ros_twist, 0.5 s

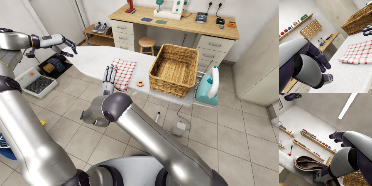R 544 170 905, 91 -16 -38, 37 -5 93, 106, tips 21 19 141, 32 146 119, 6 154 125, -21 147 118. L 639 388 1045, 30 -34 -89, -47 75 -45, 12, tips 17 -37 137, 24 -66 138, 6 -66 138, -13 -67 134. Camera 45 0 1436, 61 0 -79, -1 -100 0

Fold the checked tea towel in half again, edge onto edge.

right_twist: {linear: {x: -0.012, y: -0.030, z: -0.006}, angular: {x: 0.01, y: 0.05, z: 0.00}}
right_gripper: {position: 0.106}
right_thumb: {thumb_x: 0.000, thumb_y: 0.000, thumb_z: 0.000}
right_index: {index_x: 0.000, index_y: 0.000, index_z: 0.000}
right_middle: {middle_x: 0.000, middle_y: 0.000, middle_z: 0.000}
right_ring: {ring_x: 0.000, ring_y: 0.000, ring_z: 0.000}
left_twist: {linear: {x: 0.000, y: 0.000, z: 0.000}, angular: {x: 0.00, y: 0.00, z: 0.00}}
left_gripper: {position: 0.012}
left_thumb: {thumb_x: 0.000, thumb_y: 0.000, thumb_z: 0.000}
left_index: {index_x: 0.000, index_y: 0.000, index_z: 0.000}
left_middle: {middle_x: 0.000, middle_y: 0.000, middle_z: 0.000}
left_ring: {ring_x: 0.000, ring_y: 0.000, ring_z: 0.000}
